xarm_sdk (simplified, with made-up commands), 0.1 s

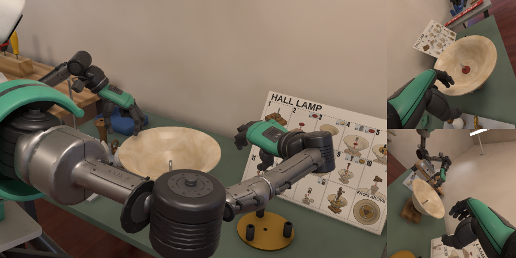R 491 -339 994, 34 47 -81, 0 87 50, 50, tips 15 14 125, 21 79 125, 4 79 125, -13 80 121, -27 81 110. L 438 70 922, 1 -2 -100, -68 74 -2, 58, tips 15 -11 124, 24 -83 126, 6 -83 126, -10 -41 65, -22 -39 58. Base. Camera -200 -813 1504, 64 61 -47, 69 -72 1
right.set_servo_cartesian([491.2, -339.3, 994.0, 148.6, 17.3, 169.6])
right.set_gripper_position(444)
right.move_thumb(14.8, 14.0, 124.7)
right.move_index(20.6, 79.1, 125.2)
right.move_middle(4.5, 79.2, 125.3)
right.move_ring(-12.6, 79.7, 121.3)
right.move_little(-27.2, 81.3, 109.7)
left.set_servo_cartesian([438.3, 70.4, 922.0, -178.9, -0.6, -137.5])
left.set_gripper_position(510)
left.move_thumb(14.5, -10.6, 124.4)
left.move_index(24.0, -82.9, 125.5)
left.move_middle(6.0, -83.3, 125.7)
left.move_ring(-10.3, -41.2, 64.9)
left.move_little(-21.9, -39.4, 58.0)
base.move(0.0, 0.0, 0.0)

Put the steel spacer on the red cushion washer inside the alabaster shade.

right.move_thumb(14.8, 14.1, 124.7)
right.move_index(20.6, 79.2, 125.2)
right.move_middle(4.5, 79.4, 125.3)
right.move_little(-27.1, 81.5, 109.6)
left.set_servo_cartesian([414.6, 123.1, 908.9, -179.6, -0.7, -140.3])
left.move_thumb(14.6, -10.6, 124.5)
left.move_index(23.8, -83.5, 125.4)
left.move_middle(5.9, -83.4, 125.8)
left.move_ring(-10.3, -40.2, 65.6)
left.move_little(-21.0, -39.4, 59.6)
base.move(-0.1, 0.1, 0.0)
